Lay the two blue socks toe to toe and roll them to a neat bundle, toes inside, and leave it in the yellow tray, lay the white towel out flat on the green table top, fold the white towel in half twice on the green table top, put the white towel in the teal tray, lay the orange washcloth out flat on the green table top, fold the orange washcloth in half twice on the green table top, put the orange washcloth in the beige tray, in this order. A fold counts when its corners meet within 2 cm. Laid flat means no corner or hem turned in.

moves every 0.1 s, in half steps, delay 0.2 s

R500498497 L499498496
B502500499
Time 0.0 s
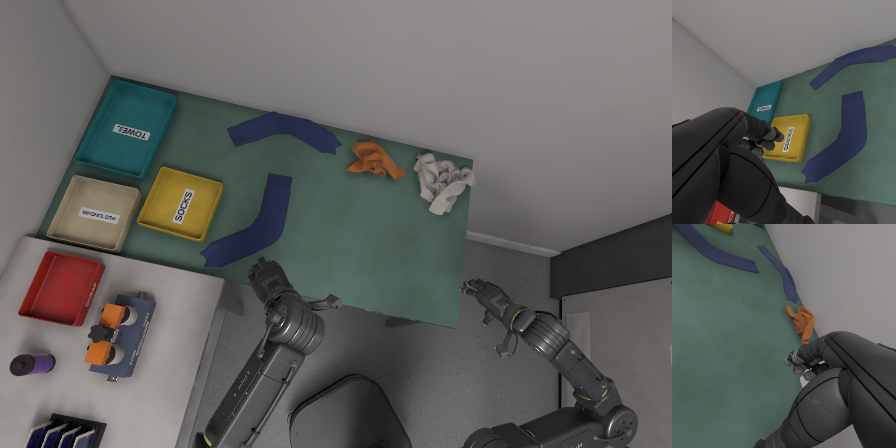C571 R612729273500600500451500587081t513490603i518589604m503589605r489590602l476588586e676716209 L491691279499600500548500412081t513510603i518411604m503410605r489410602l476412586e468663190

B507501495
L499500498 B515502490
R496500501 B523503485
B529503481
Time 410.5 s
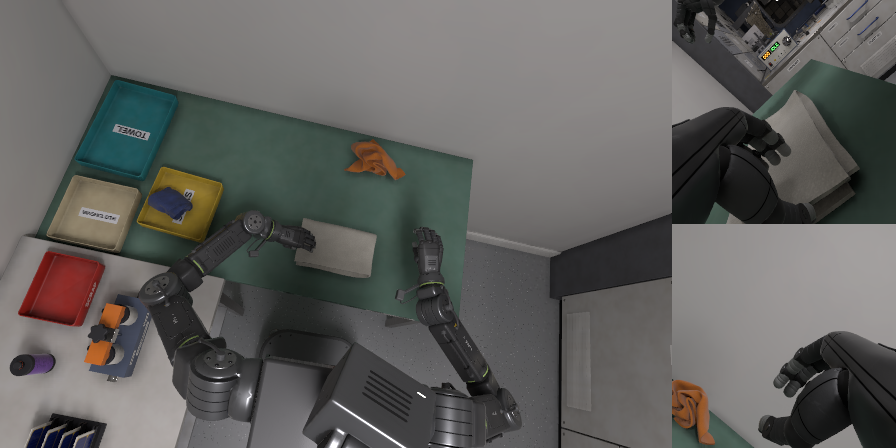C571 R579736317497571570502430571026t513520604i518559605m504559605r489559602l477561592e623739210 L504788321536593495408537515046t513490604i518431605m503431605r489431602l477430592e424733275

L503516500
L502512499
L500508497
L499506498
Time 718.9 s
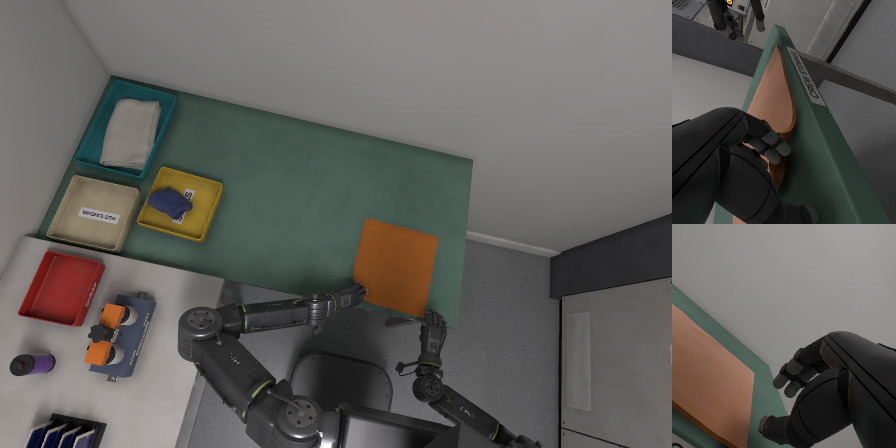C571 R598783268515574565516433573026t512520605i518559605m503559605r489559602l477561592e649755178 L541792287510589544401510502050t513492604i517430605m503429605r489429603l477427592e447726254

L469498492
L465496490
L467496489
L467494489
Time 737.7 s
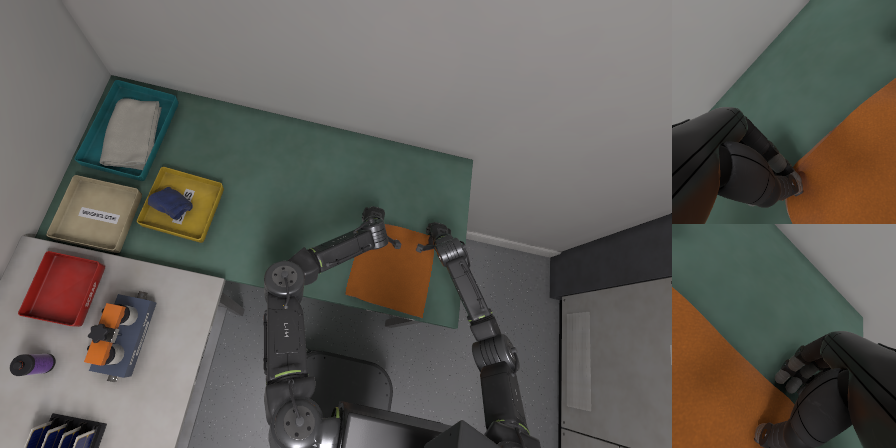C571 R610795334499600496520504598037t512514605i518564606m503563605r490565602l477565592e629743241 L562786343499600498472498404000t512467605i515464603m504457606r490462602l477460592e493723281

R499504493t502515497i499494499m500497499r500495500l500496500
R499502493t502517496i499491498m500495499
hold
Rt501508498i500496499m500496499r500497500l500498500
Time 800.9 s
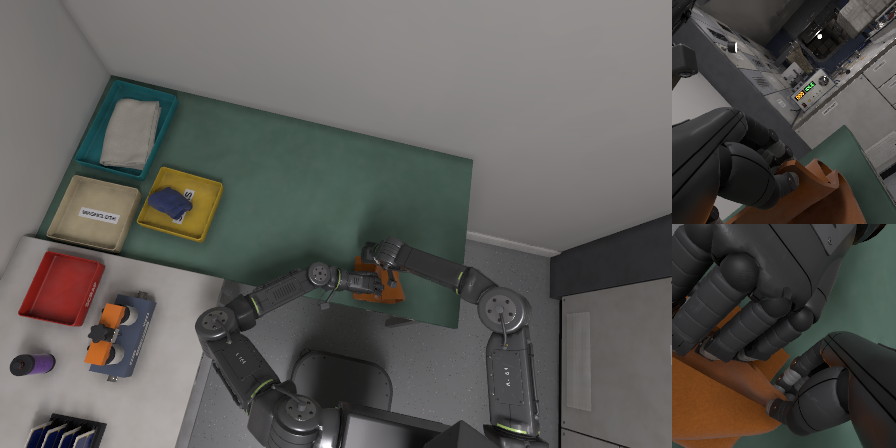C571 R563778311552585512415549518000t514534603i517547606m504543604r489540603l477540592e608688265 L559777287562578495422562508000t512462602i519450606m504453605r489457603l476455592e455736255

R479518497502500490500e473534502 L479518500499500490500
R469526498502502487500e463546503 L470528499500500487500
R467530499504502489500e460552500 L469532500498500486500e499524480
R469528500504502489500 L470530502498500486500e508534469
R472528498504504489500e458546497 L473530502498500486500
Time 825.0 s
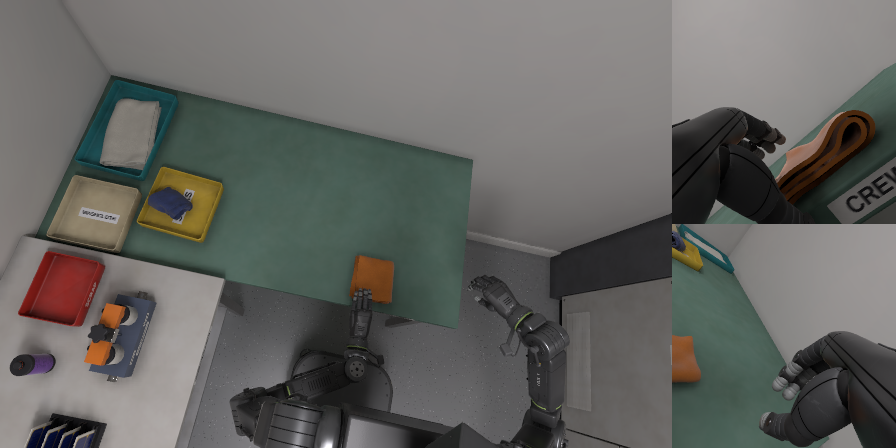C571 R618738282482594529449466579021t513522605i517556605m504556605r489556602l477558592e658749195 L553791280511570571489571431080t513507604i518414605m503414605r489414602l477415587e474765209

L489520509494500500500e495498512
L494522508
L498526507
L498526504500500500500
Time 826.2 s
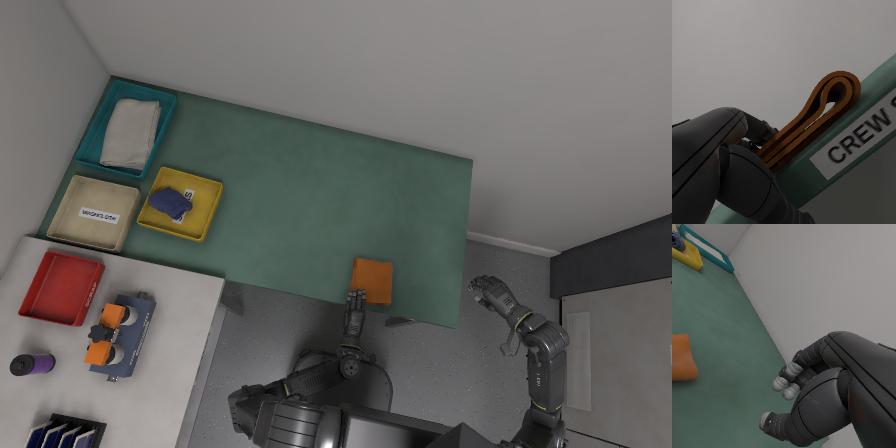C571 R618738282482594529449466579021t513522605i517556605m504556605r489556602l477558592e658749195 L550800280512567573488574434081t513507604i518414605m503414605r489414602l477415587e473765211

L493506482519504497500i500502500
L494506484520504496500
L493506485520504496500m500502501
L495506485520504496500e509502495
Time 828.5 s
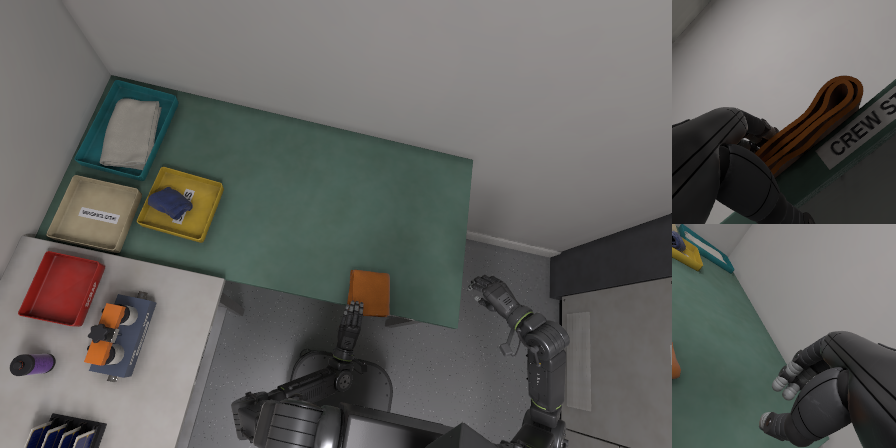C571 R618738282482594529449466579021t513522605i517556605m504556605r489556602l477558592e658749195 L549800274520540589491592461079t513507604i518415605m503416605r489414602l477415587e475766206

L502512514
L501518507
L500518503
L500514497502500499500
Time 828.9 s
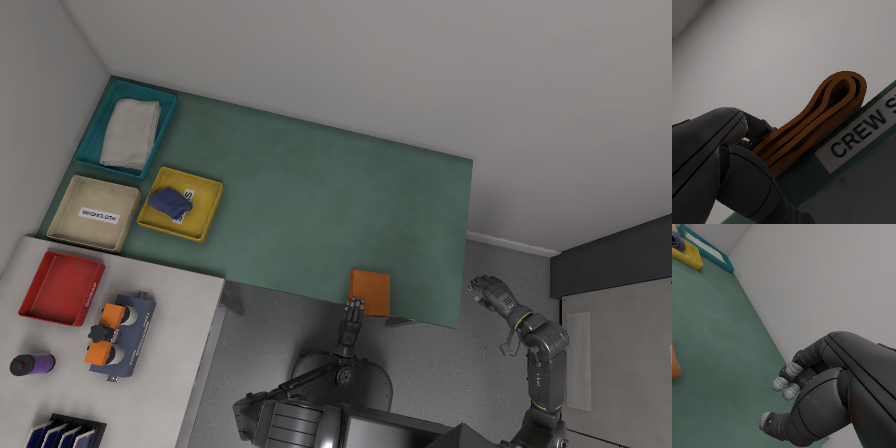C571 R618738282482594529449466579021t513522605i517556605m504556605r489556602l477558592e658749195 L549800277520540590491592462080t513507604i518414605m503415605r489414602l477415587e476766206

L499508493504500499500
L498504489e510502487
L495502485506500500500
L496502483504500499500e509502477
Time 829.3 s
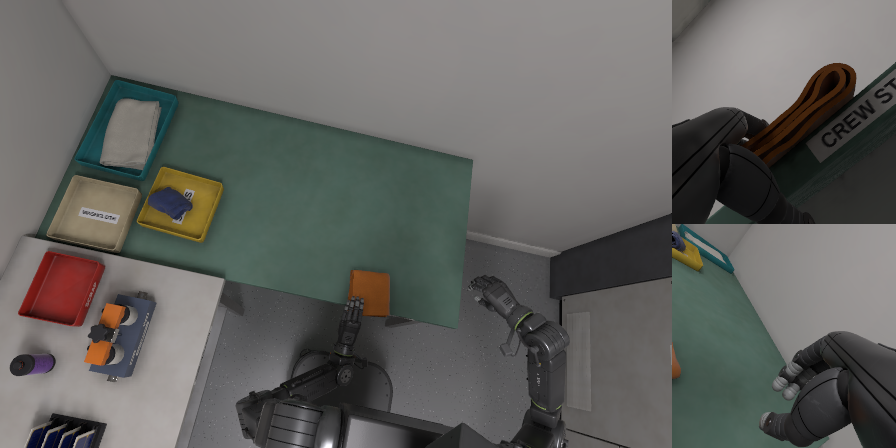C571 R618738282482594529449466579021t513522605i517556605m504556605r489556602l477558592e658749195 L549802277521539590491592462081t513507604i518414605m503414605r489414602l477415587e478767207

L494502481506500498500i500501500m501501501
L496502483506500498500e512502477
L497502484507500499500
Li499501501
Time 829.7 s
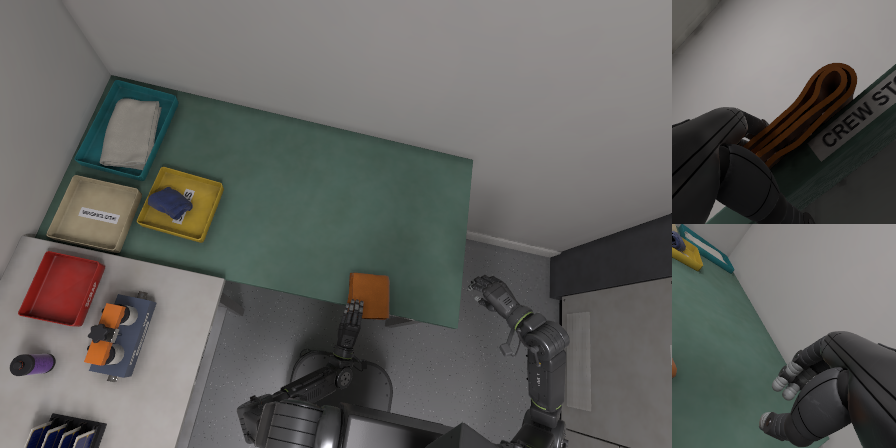C571 R618738282482594529449466579021t513522605i517556605m504556605r489556602l477558592e658749195 L549802275521536591491593465081t513507604i518414605m503414605r489414602l477415587e479767204

L496500493
Li499502501
Li500502501m500502500
hold
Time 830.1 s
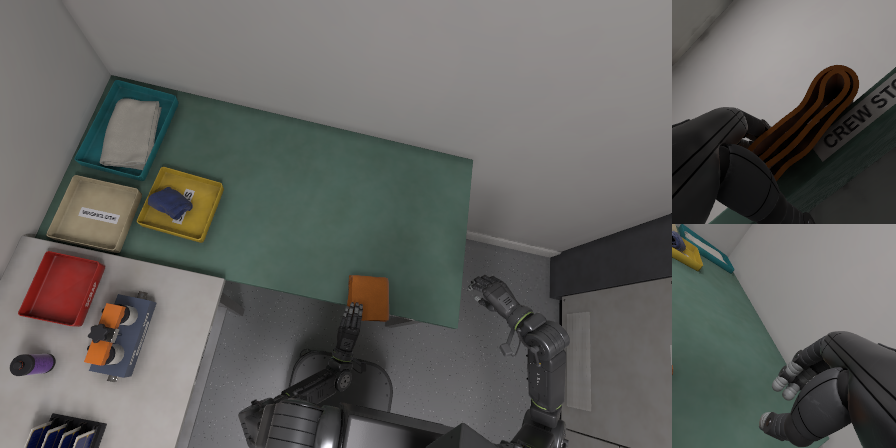C571 R618738282482594529449466579021t513522605i517556605m504556605r489556602l477558592e658749195 L549803273521533592492594468081t513507604i517414605m504414606r489414602l477415587e480767202

hold
L498492501t500495500i500503500m500505500r500505500l500504502
L501484504
L500476506t500495500i500503500r500505500l500504502
L500474506t500496500i500504500m500505500r500505500l500504502
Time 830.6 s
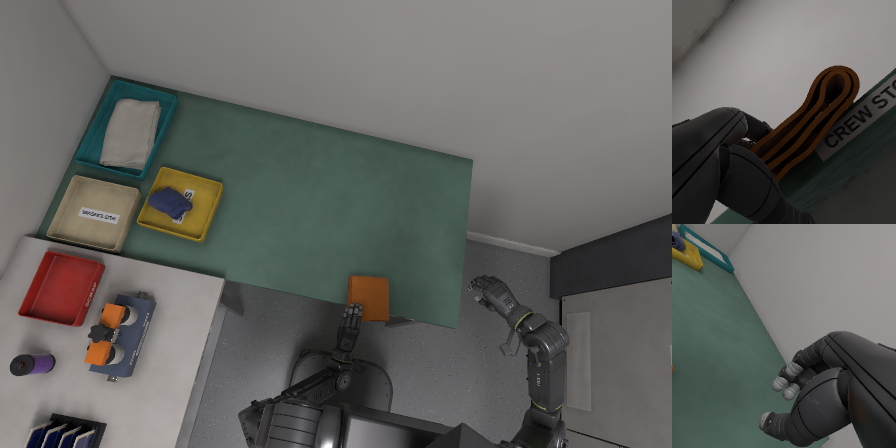C571 R618738282482594529449466579021t513522605i517556605m504556605r489556602l477558592e658749195 L549802273521533592492594468078t513506605i517415606m504415605r489415602l477416588e480767202

L500474506t500495500i500504500m500505500r500505500l500504502
L501478504t500495500i500504500m500505500r500505500l500504502
L500480503t500495500i500503500m500505500r500505500l500504501
L500482503t500495500i500504500m500505500r500505500l500505501
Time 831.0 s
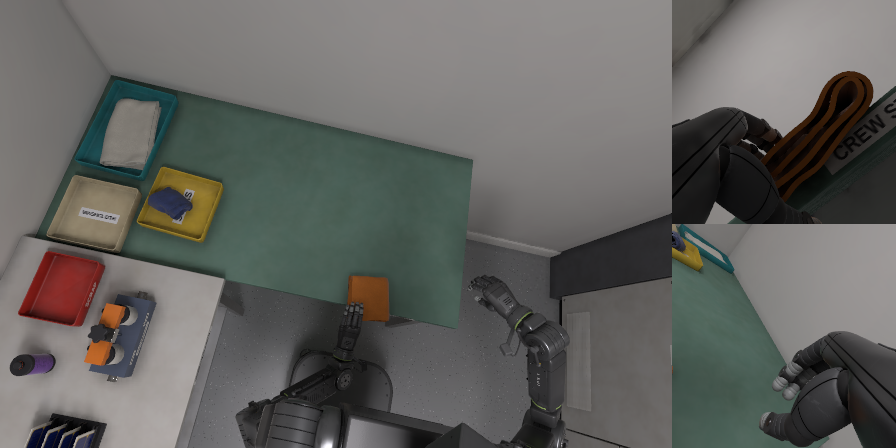C571 R618738282482594529449466579021t513522605i517556605m504556605r489556602l477558592e658749195 L549799274521533592492594468066t513500605i517421606m504421605r489422602l477421590e479766201

L500486503t500495500m500505500r500505500l500505500
L498488501t500496500i500503500m500505500r500505500l500502499
Lt500496500i500504500m500505500r500505500
Lt500496500m500505500r500505500
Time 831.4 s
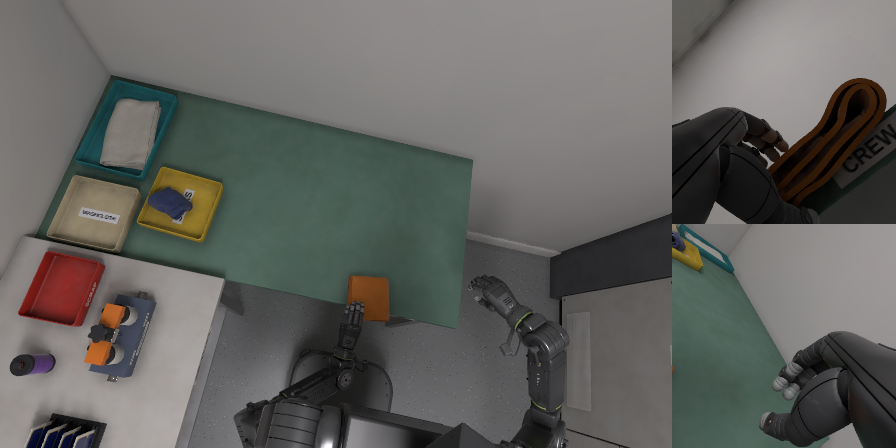C571 R618738282482594529449466579021t513522605i517556605m504556605r489556602l477558592e658749195 L549796275521534592492594468055t513494605i517425606m504427605r490428602l477430593e478766201

Lt500496500i500504500m500505500r500505500l499502499
Lt500496500i500504500m500505500r500505500l500505500
Lt500496500i500504500m499505500r500505500l500506500
Lt500496500i500504500m499505500r500505500l500506500
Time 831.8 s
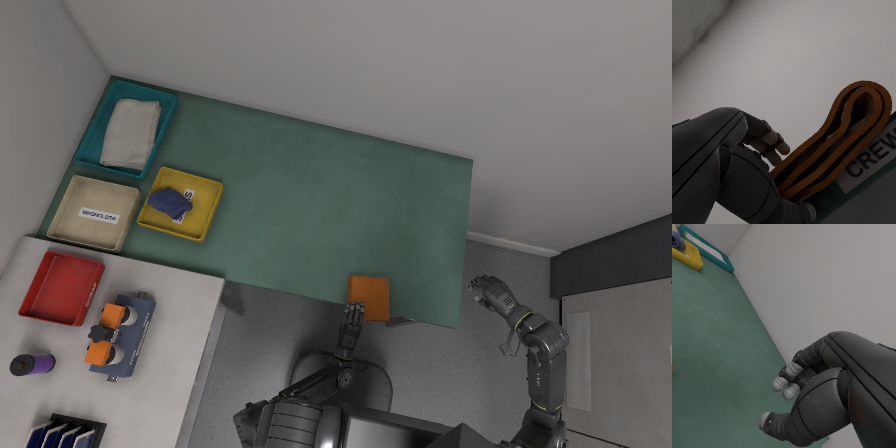C571 R618738282482594529449466579021t513522605i517556605m504556605r489556602l477558592e658749195 L549795275521533592492594468045t513489605i517429606m504434605r490434602l477431591e477766201

Lt500496500i500505500m500505500r500505500l500505500
Lt500496500i500505500m500506500r500505500l500505500
Lt500496500i500506500m500506500r500505500l500505500
Lt500496500i500506500m500506500r500505500l500505500
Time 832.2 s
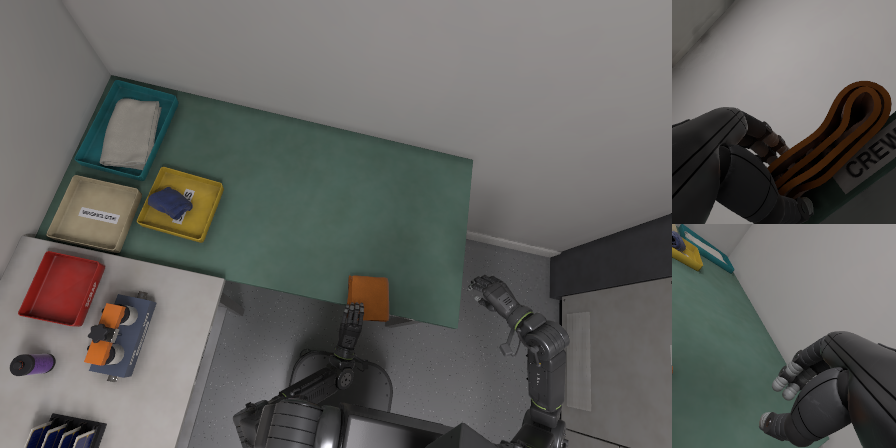C571 R618738282482594529449466579021t513522605i517556605m504556605r489556602l477558592e658749195 L549795275521533592492594468035t513485605i517434606m503440606r490440602l477438592e477766201

Lt499495500i500506500m500506500r500505500l500505500
Lt499495500i500506500m500506500r500505500l500505500
Lt499494500i500506500m500507499r500506500l500505500
Lt499494500i500507500m500508499r500506500l500505500
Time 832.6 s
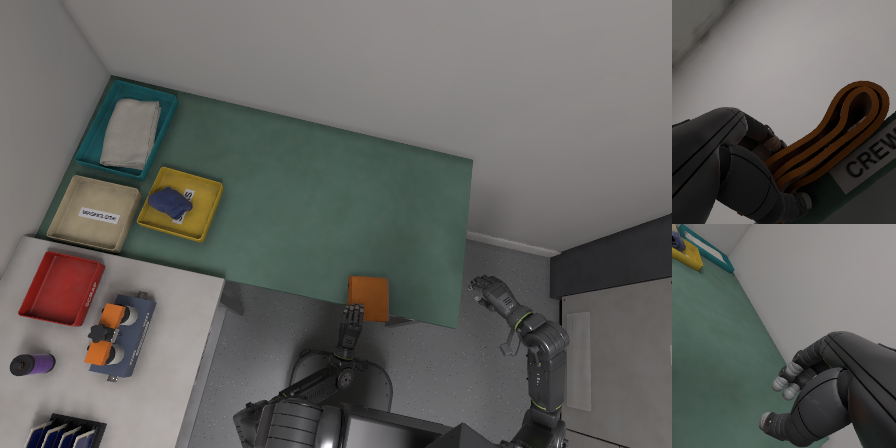C571 R618738282482594529449466579021t513522605i517556605m504556605r489556602l477558592e658749195 L549795275521533592492594468025t513481605i517442606m503446606r490446602l477444592e477766201

Lt499494500i500507500m500508499r500506499l500505500
Lt499493500i501507500m501508499r500507499l500505500
L499500498t499492499i500508499m501504498r500507499l500505500
Lt499491499i500509499r500507499l500505500
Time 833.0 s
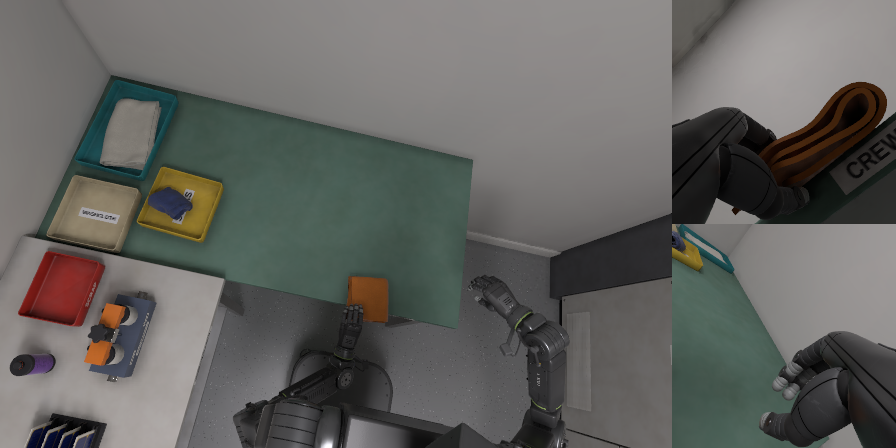C571 R618738282482594529449466579021t513522605i517556605m504556605r489556602l477558592e658749195 L549795275521533592492594468014t514476605i517448606m503450607r489451603l477450592e477766201

Lt499496499i500510498m500503498r501508499l500505500
Lt499490498i500507498m500506498r501504498l500504500
Lt501480493i499512495m500509496r501506497l500503500
Lt502470488i498516493m501511495r501507497
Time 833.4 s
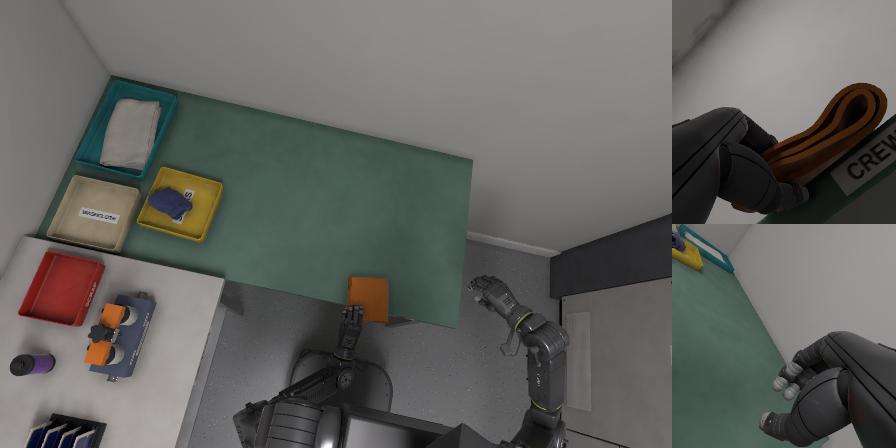C571 R618738282482594529449466579021t513522605i517556605m504556605r489556602l477558592e658749195 L549795275521533592492594468012t514475606i518452607m503450607r488454604l476457592e477766201

Lt502469486i498518492m501512495r501507497
Lt502471487r502507497
hold
hold
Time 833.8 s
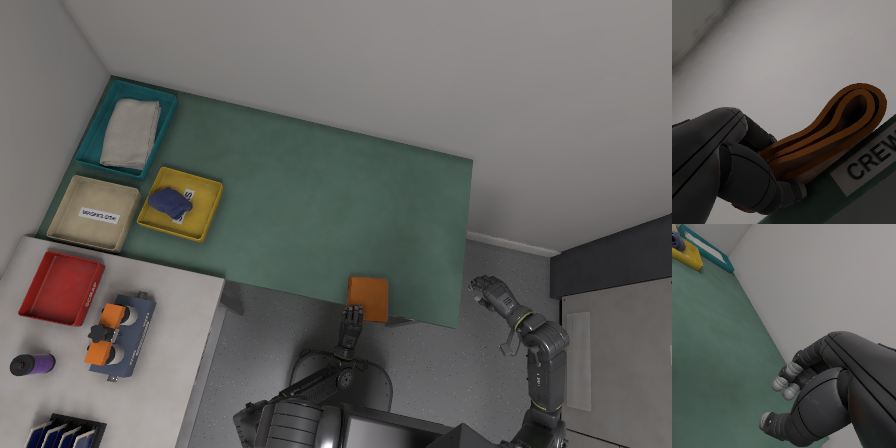C571 R618738282482594529449466579021t513522605i517556605m504556605r489556602l477558592e658749195 L549795275521533592492594468008t513472605i518452607m503451607r488454604l476459592e477766201

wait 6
L500492500497500500500
L498484501493500501500
L498474501490500501500
L498468501489500502500t501471487
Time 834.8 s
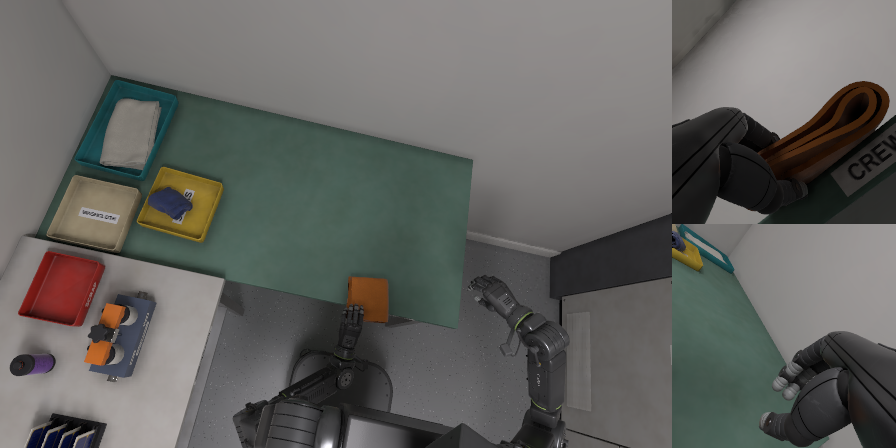C571 R618738282482594529449466579021t513522605i517556605m504556605r489556602l477558592e658749195 L549794275521533592492594468007t515472605i521453607m503452607r489454604l476460592e477766201

L500464503490500501500
L501462504490500501500
L502460509489500502500
L502456514485502505500
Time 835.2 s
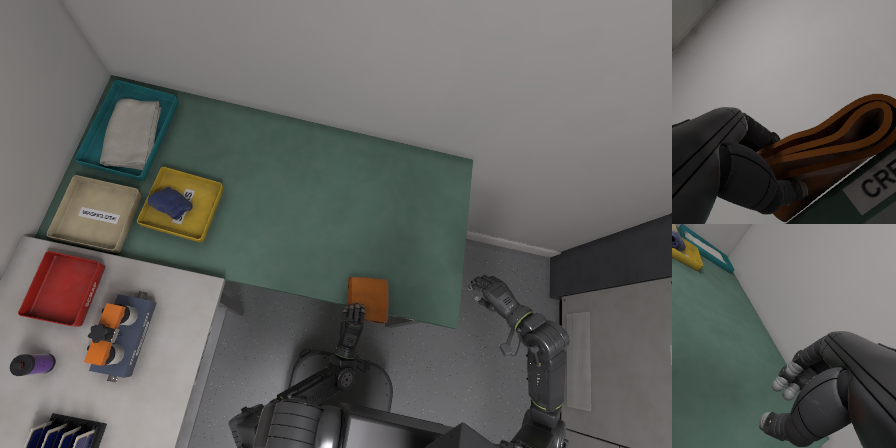C571 R618738282482594529449466579021t513522605i517556605m504556605r489556602l477558592e658749195 L549790276520539590491592462007t515472605i521453606m503452607r489455603l476460592e475765198

L501454520483504504500
L502450524481504506500
L504448529480504504500
L505446530481504503500
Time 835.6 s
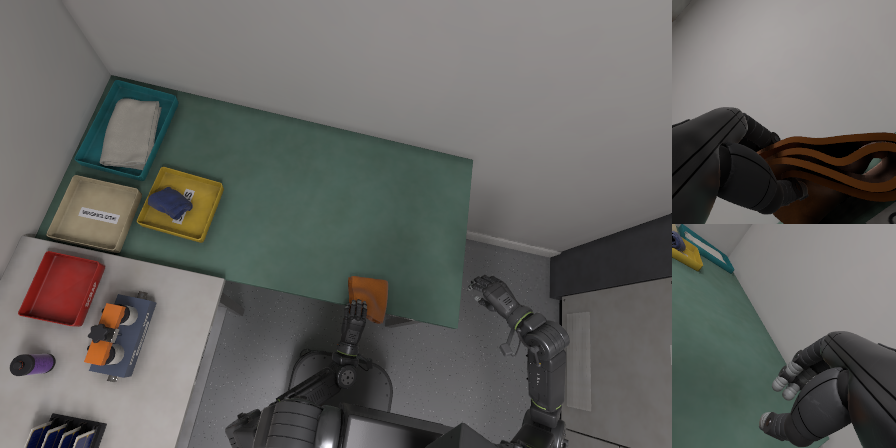C571 R618738282482594529449466579021t513522605i517556605m504556605r489556602l477558592e658749195 L550784278520547586489588455007t515472605i521453606m503452607r489455603l476460592e474764195

L505446533484504503500e516504494
L503446534489504502500
L503444537490504503500
L503444537491502502500
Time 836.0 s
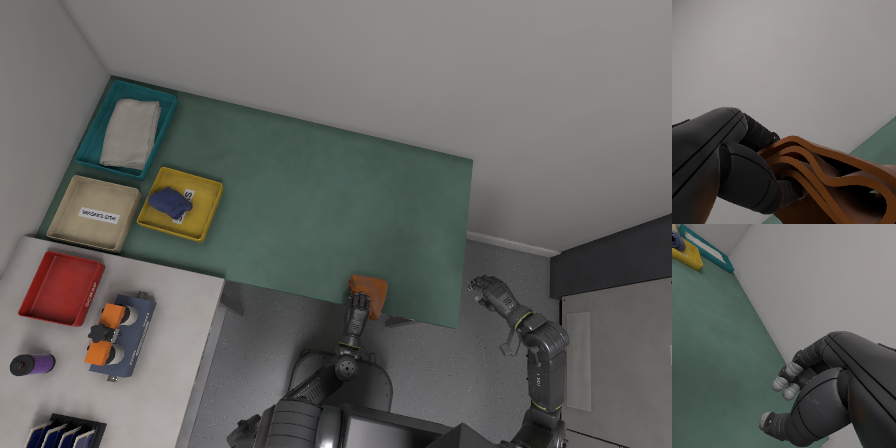C571 R618738282482594529449466579021t513522605i517556605m504556605r489556602l477558592e658749195 L551776283520556580486583445007t515473605i521454606m503452607r489456603l476460592e476764192

L503442537491502502500
L501444538491502502500
L499446538493502501500
L496448538496500501500
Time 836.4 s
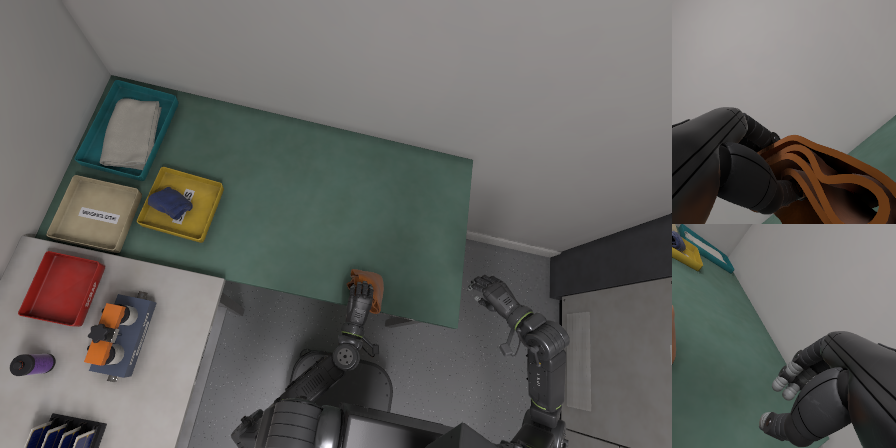C571 R618738282482594529449466579021t513522605i517556605m504556605r489556602l477558592e658748195 L551768289520561576484579441007t515473605i521454606m503453607r489456603l476460592e478765195

L493450538496498501500
L489454536
L491466526
hold
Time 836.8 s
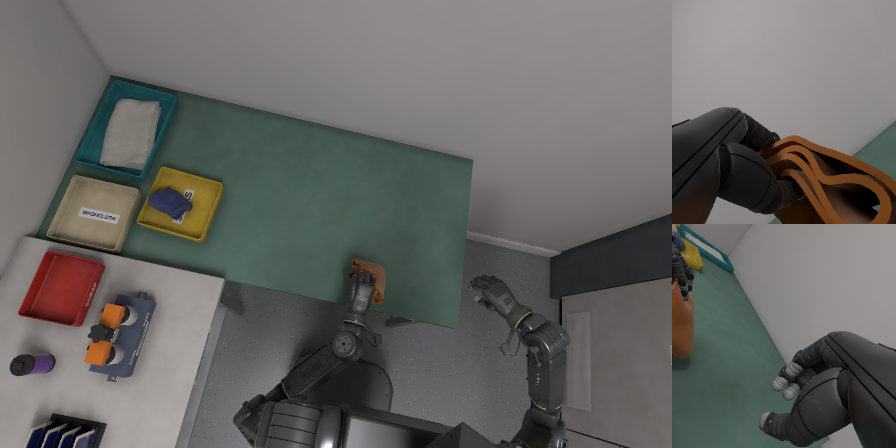C571 R618738282482594529449466579021t513522605i517556605m504556605r489556602l477558592e658748195 L551760295520564574483577438007t515473605i521454606m503453607r489456603l476460592e478767204

hold
hold
hold
hold
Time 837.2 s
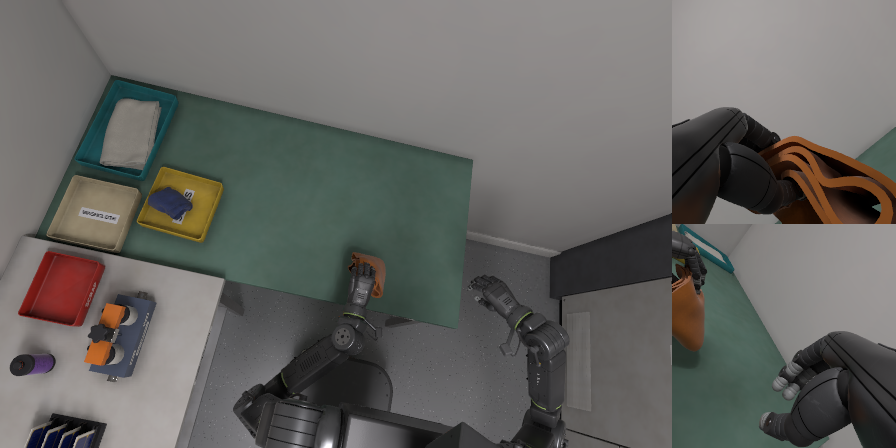C571 R618738282482594529449466579021t513522605i517556605m504556605r489556602l477558592e658748195 L550756299519565574483576437007t515473605i521454606m503453607r489456603l476460592e478767210

hold
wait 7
B502502500
B508511499
B517523499
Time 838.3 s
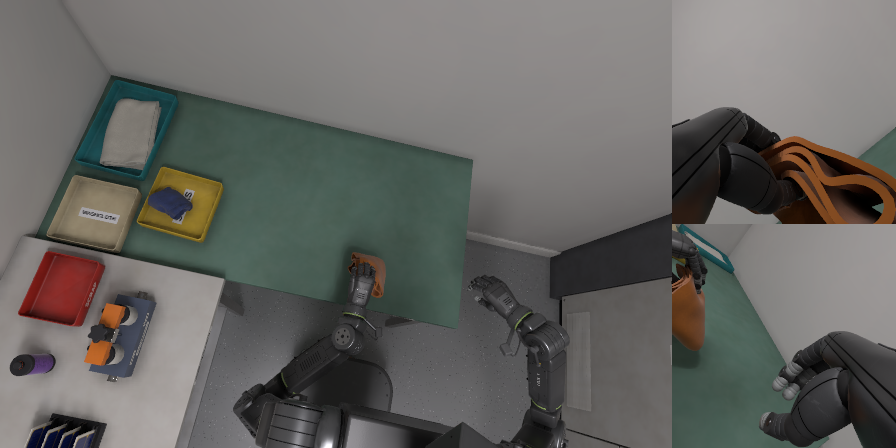C571 R618738282482594529449466579021t513522605i517556605m504556605r489556602l477558592e658748195 L550756299519565574483576438007t515473605i521454606m503453607r489456603l476460592e478767210

B526533499
B531540498
B533544498
B532542498
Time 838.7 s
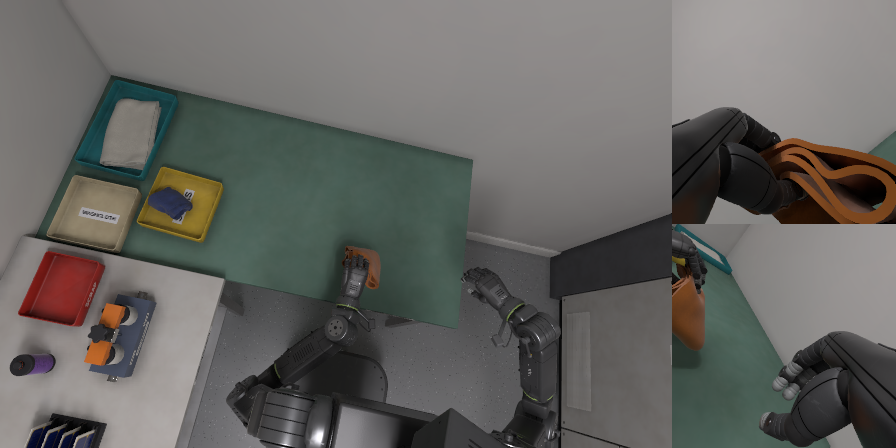C571 R611738289482594530449466579021t513522605i517556605m504556605r489556602l477558592e650749204 L544755306519564574483576438007t515473605i521454606m503453607r489456603l476460592e470766218

B528536498
B521526499
B511515500
L505496493 B506505500
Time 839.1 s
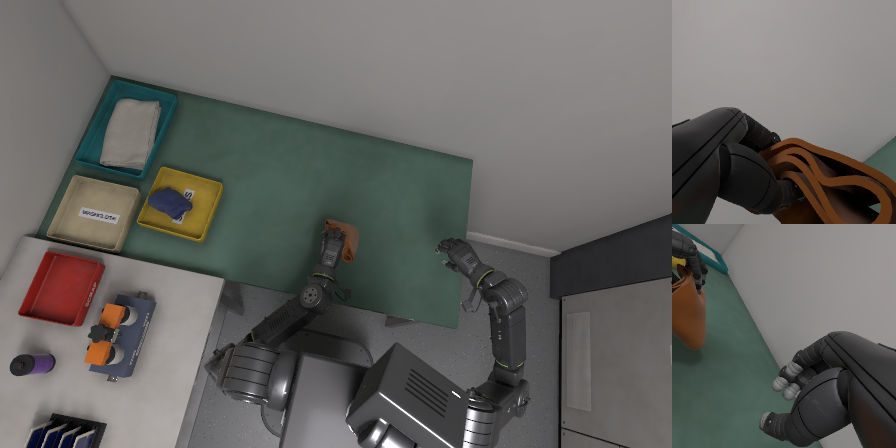C571 R596738308483594529450466580021t513522605i517556605m504556605r489556602l477558592e636748220 L529756325520565573483576438007t515473605i521454606m503453607r489456603l476460592e456767236

R505498490 B510501500
B521501500
B532503500
B542504500
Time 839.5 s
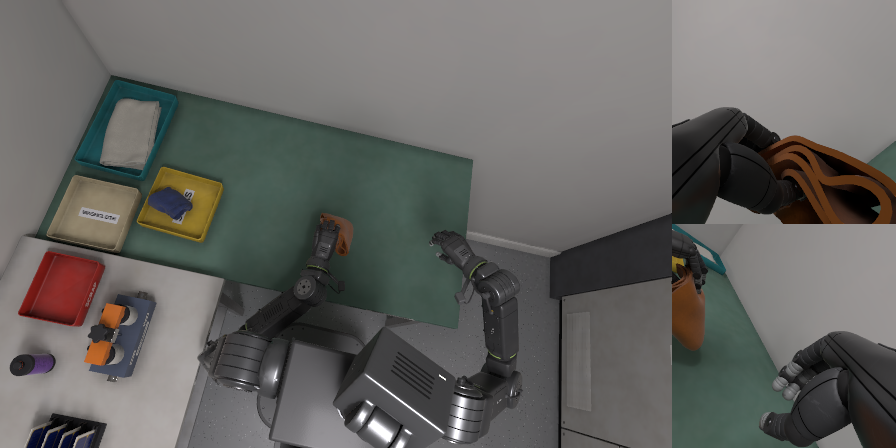C571 R594738311483594530450466579021t513522605i517556605m504556605r489556602l477558592e633748225 L526755329520564574482577438007t515473605i521454606m503453607r489456603l476460592e453767241

B550505500
B554506499
B556506499
B557506500
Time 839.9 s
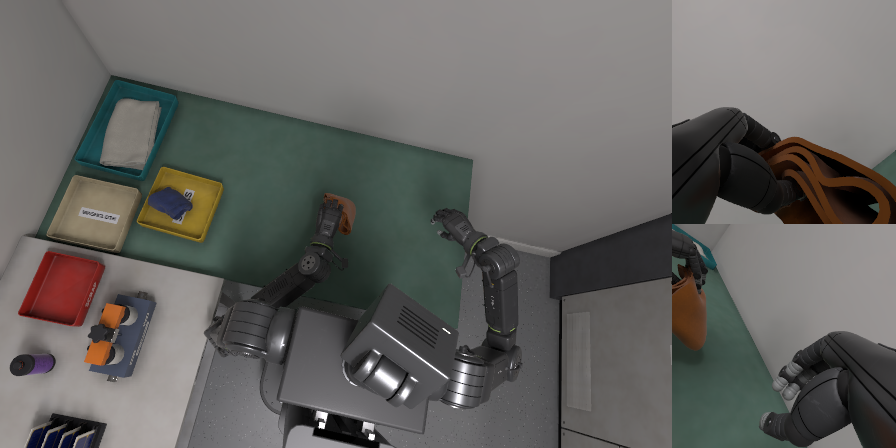C571 R596738330483594529450466579021t513522605i517556605m504556605r489556602l477558592e635749243 L529756348520565574483576438007t515473605i521454606m503453607r489456603l476460592e456767259

B555506500
B549505500
B542504500
B534503500
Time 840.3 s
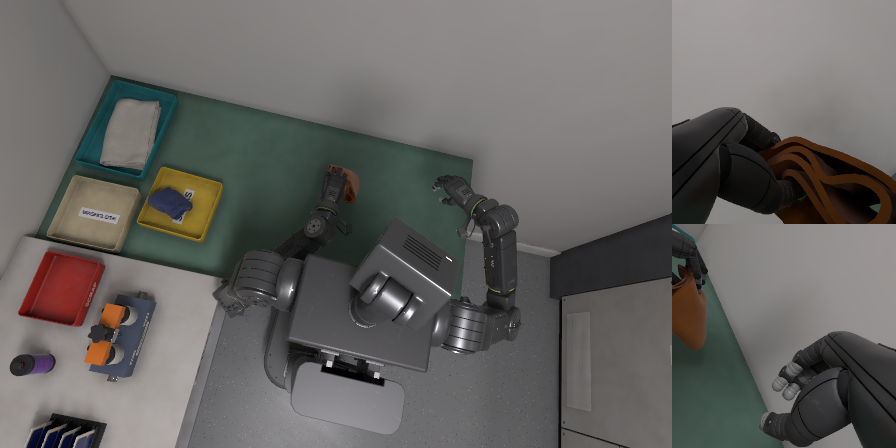C571 R599738355482594529450466580021t513522605i517556605m504556605r489556602l477558592e638749267 L532756373520565573482576438007t515473605i521454606m503453607r489456603l476460592e459767284

B523502500
B512501500
hold
hold
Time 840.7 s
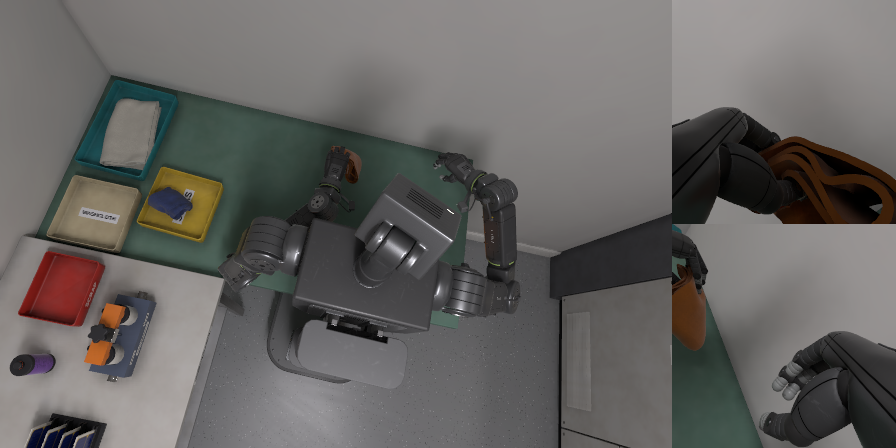C571 R601739370482594529450466580021t513522605i517556605m504556605r489556602l477558592e640749282 L534756388520565573482576438007t515473605i521454606m503453607r489456603l476460592e460767298

hold
hold
hold
hold
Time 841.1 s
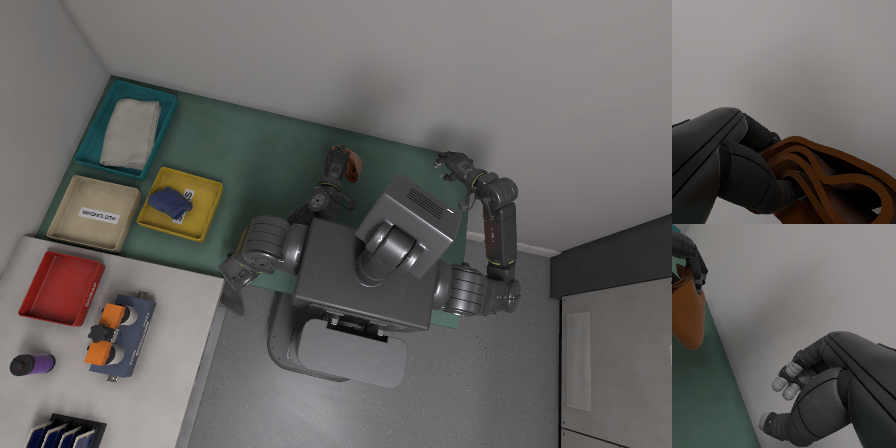C571 R601738370483594529450466579021t513522605i517556605m504556605r489556602l477558592e640749283 L534756388520565574482576438007t515473605i521454606m503453607r489456603l476460592e461767299

hold
hold
hold
hold
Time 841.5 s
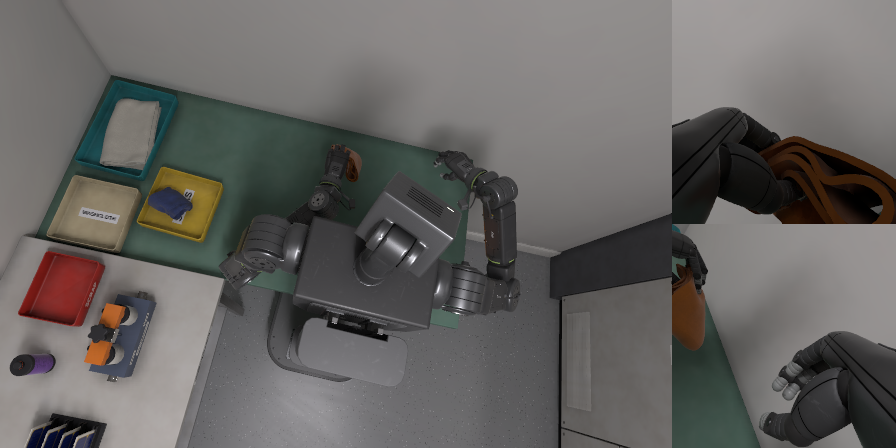C571 R601738370483594529450466580021t513522605i517556605m504556605r489556602l477558592e640749283 L534756388520565574482576438007t515473605i521454606m503453607r489456603l476460592e461767300

hold
hold
L464498513506498498500
L430496529513498497500
L402494539517496496500e434474488
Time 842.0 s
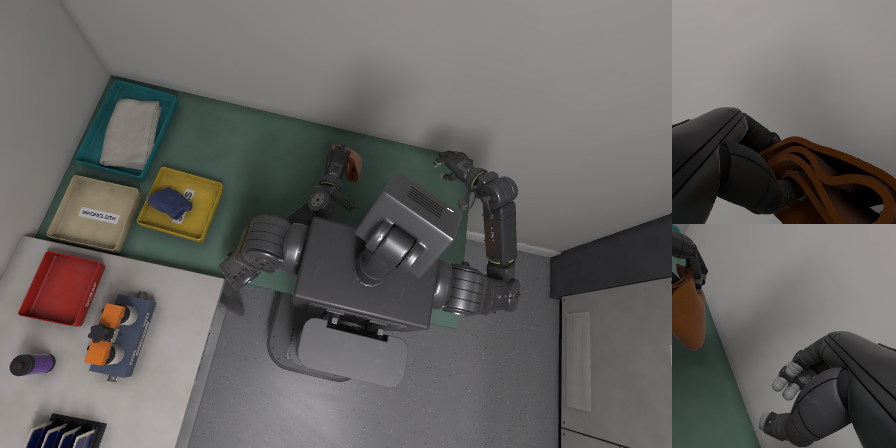C571 R601738370483594529450466580021t513522605i517556605m504556605r489556602l477558592e640749283 L534756388520565574482576438007t515473605i521454606m503453607r489456603l476460592e461767300

L389492540517496496500
L384490537517496496500e444472469
L381488534520496496500
L380492529520494496500
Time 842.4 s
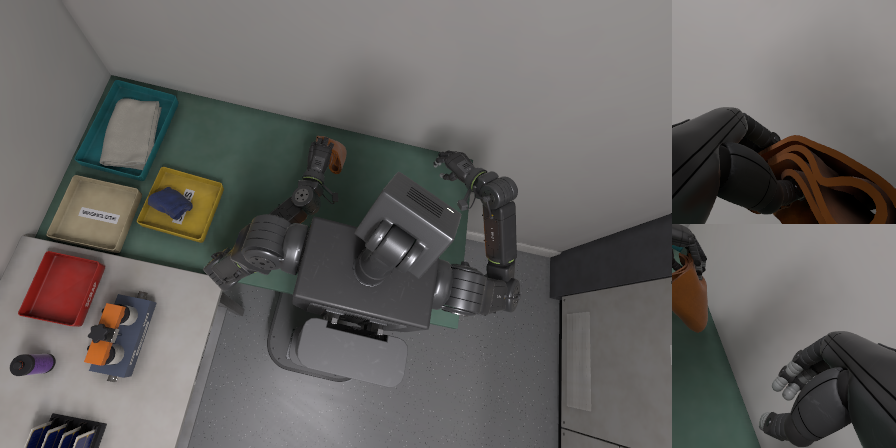C571 R601738370482594529450466580021t513522605i517556605m504556605r489556602l477558592e640749283 L519755395520558579485582444007t515473605i521454606m503453607r489456603l476460592e452763298

L377496526520494496500
L375502523517490498500e532506439
L372502523514486498500
L368502518513480500500
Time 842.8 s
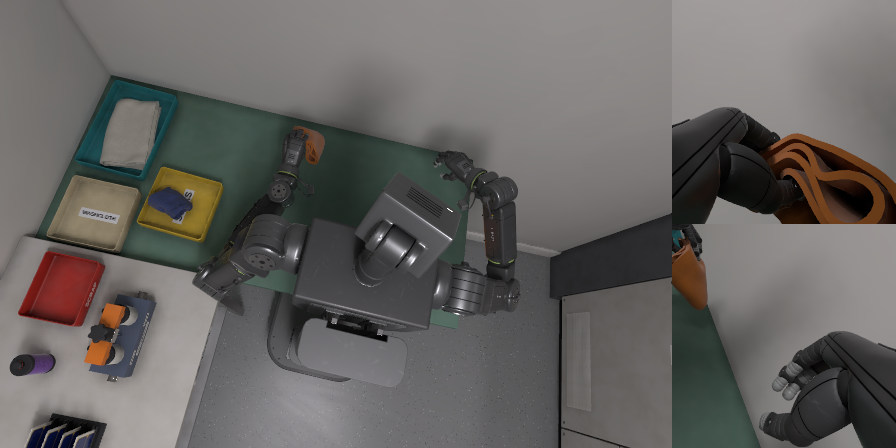C571 R601738370482594529450466580021t513522605i517556605m504556605r489556602l477558592e640749283 L500753400520548585489588453007t515472605i521453606m503452607r489456603l476460592e446759291

L364504514510478499500e646548464
L362508508508478501500
L358508503508478501500
L358506501510478499500e580522526
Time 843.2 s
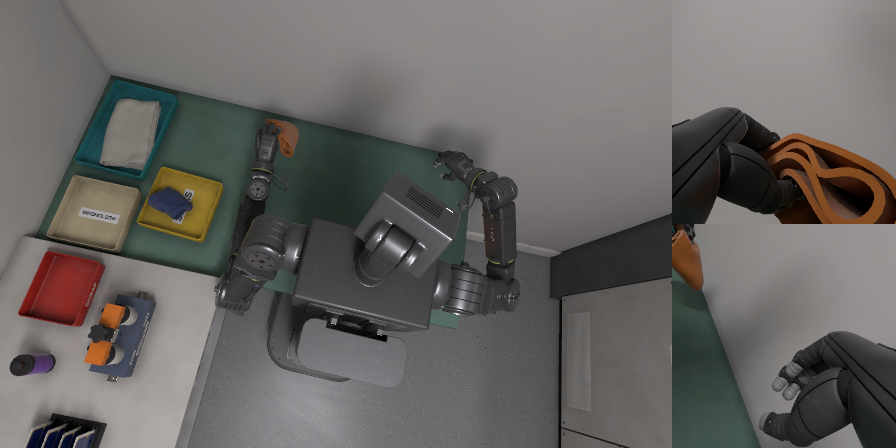C571 R601738370483594529450466580021t513522605i517556605m504556605r489556602l477558592e640749283 L479753404512542590493591458007t515472605i521453606m503452607r489455603l476460592e459764283

L357502499511478498500
R497498497 L360498497511476498500
L363496494511476498500
L365496490506476498500e484502530
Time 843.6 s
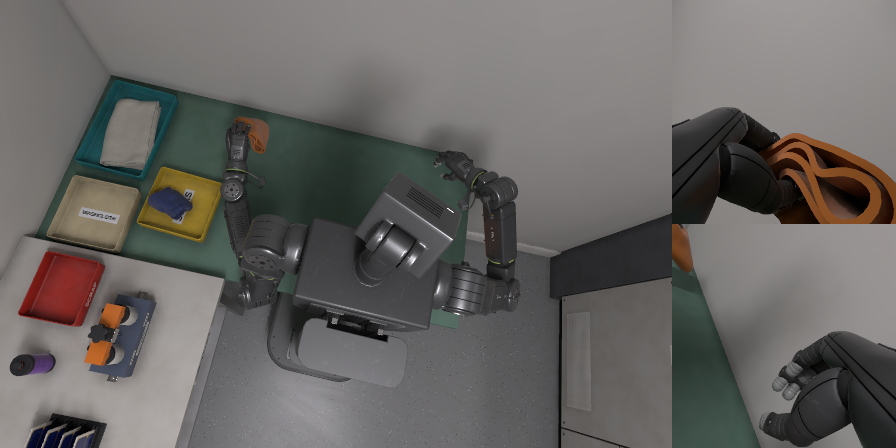C571 R601738370483594529450466580021t513522605i517556605m504556605r489556602l477558592e640749283 L456754405502538592498592462007t514472605i521453606m503452607r489455603l476460592e473768285

L365496487500474497500
L365494478496474498500
L366494470493472498500i495517493
L365494460493472498500e440482486
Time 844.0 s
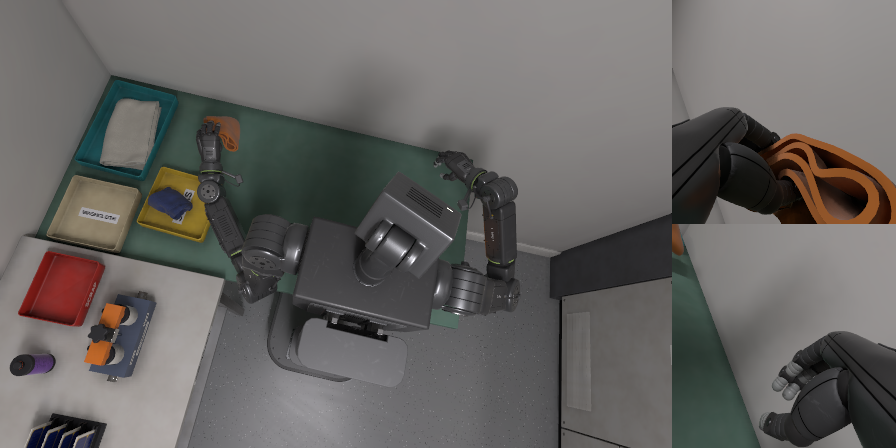C571 R601738370483594529450466580021t513522605i517556605m504556605r489556602l477558592e640749283 L434754404491536593503593464007t514472605i521453606m503452607r489455603l476460592e472769290

L365494453492472499500
L365492447492474499500
L368492445492474499500t501470487
L372492444493474498500
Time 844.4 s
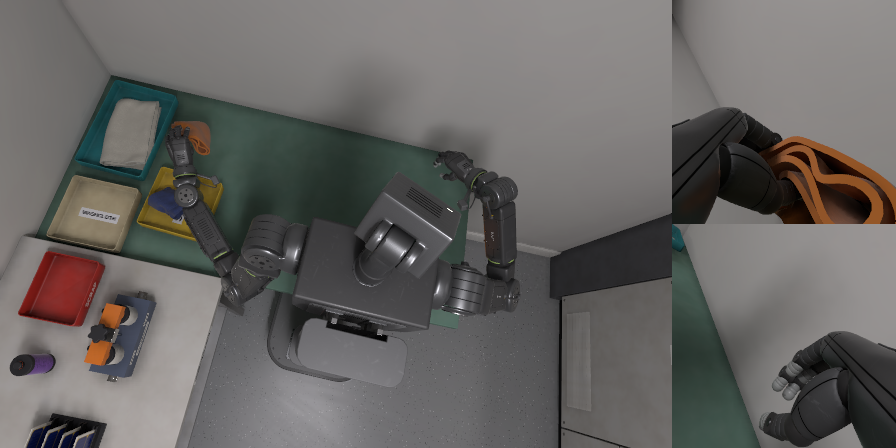C571 R601738370483594529450466580021t513522605i517556605m504556605r489556602l477558592e640748283 L412754398479540589510591461007t515473605i524455606m503452607r489455603l476460592e463766289

L380490443493472498500
L388490443490472498500
L394492444488474495500
L401492443486474493500
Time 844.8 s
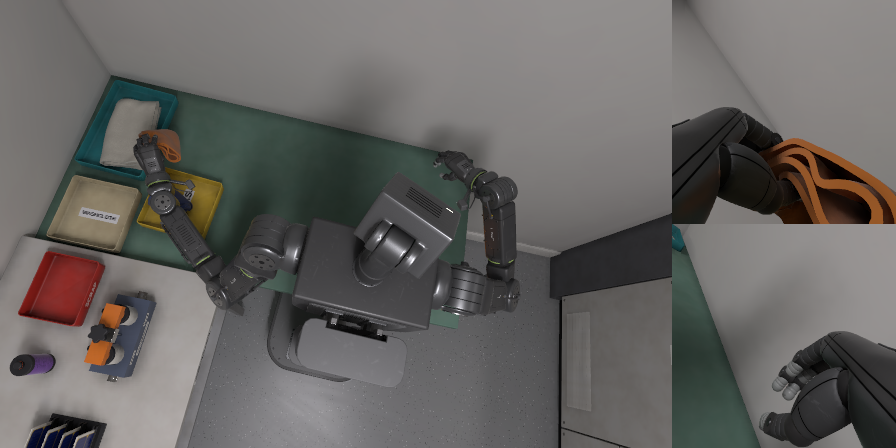C571 R601738370483594529450466580021t513522605i517556605m504556605r489556602l477558592e640748283 L391753389467545583516589458007t515473605i524455606m503452607r489455603l476460592e454763286

L405492442485474492500
L407492440485474492500
L410492438485474492500
L412492438485474492500e424398449
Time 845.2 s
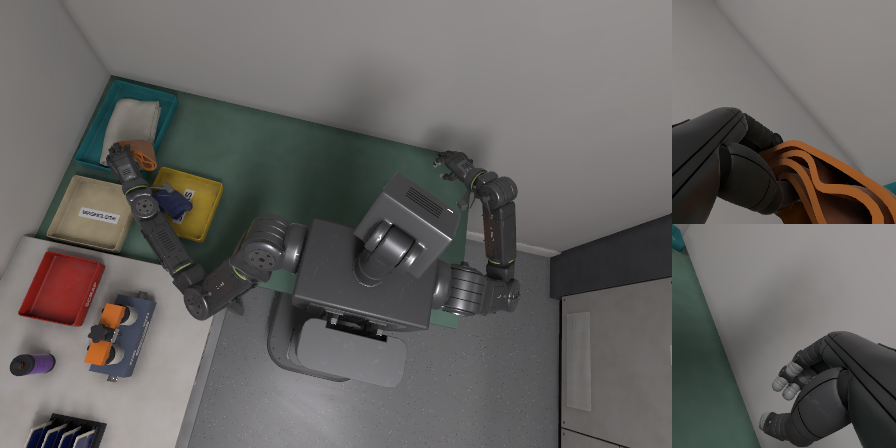C571 R601738370483594529450466580021t513522605i517556605m504556605r489556602l477558592e640748283 L375752380458552574526585454007t514473606i523456606m503452607r489456603l476460592e443754278

L419494440486474493500
L442496455490480495500r501505498
L469496474495488497500
hold
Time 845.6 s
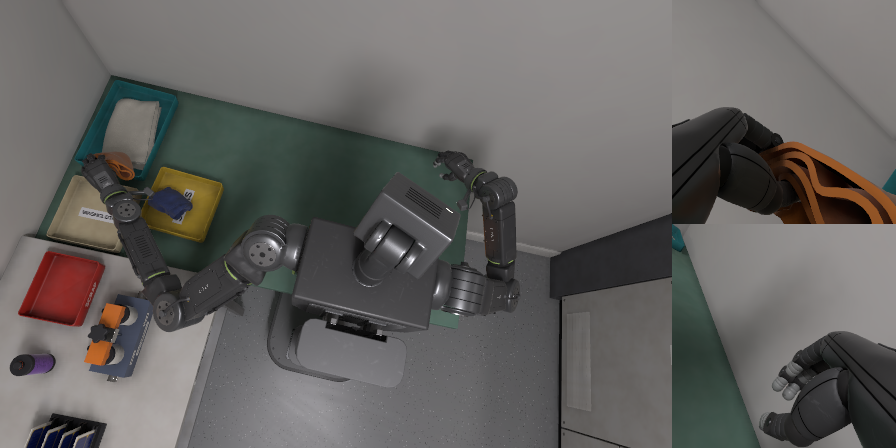C571 R601738370483594529450466580021t513522605i517556605m504556605r489556602l477558592e640748283 L361751370451560564536580452007t514474606i523456606m503453607r489456603l476460592e431739269

hold
hold
hold
hold
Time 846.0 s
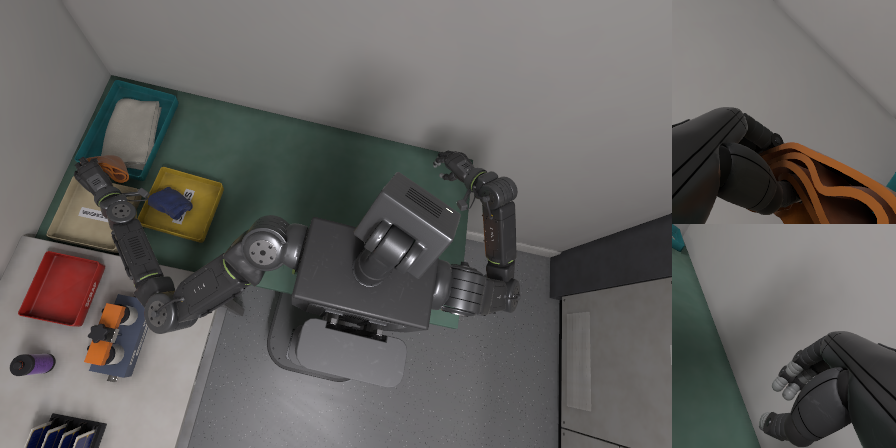C571 R601738370483594529450466580021t513522605i517556605m504556605r489556602l477558592e640748283 L358751368450561561538579452007t514474606i523456606m503453607r490456603l476460592e428734268

hold
hold
L503500497
hold
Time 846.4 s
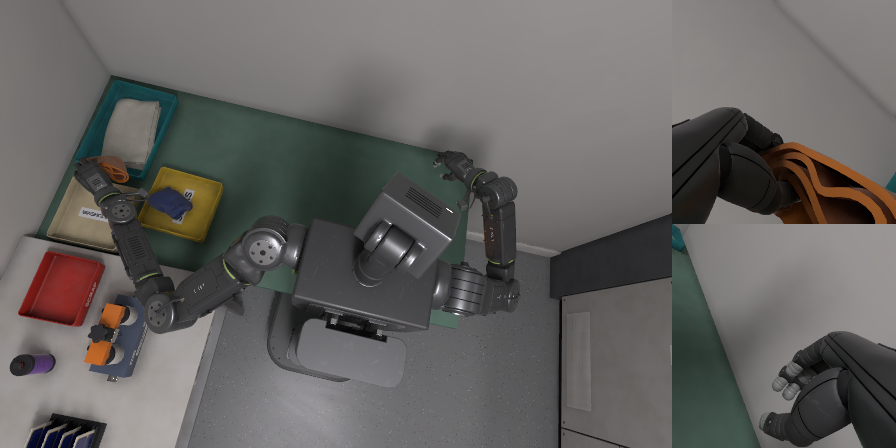C571 R601738370483594529450466580021t513522605i517556605m504556605r489556602l477558592e640748283 L358751368450561561538579452007t514474606i523456606m503453607r490456603l476460592e428734268

hold
L502498499
hold
hold
